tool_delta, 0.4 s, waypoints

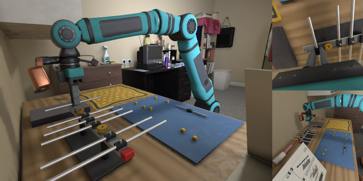R -226 172 494, 0 100 0, 66 0 -75, 15. Base. Camera 303, -1 27 96, 100 3 0

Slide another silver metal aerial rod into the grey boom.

R498499504500500500485 B500500500
